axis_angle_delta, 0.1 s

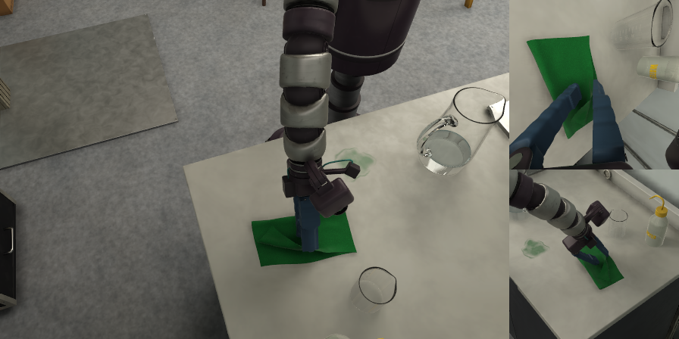R 438 624 884, 9 52 -85, 13 84 53, 30. Camera 624 867 1680, -14 -50 -85, -95 32 -2

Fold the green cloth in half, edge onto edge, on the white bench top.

position: 0.3 0.1 0.0; rotation: 0.11 -0.49 0.86 0.1
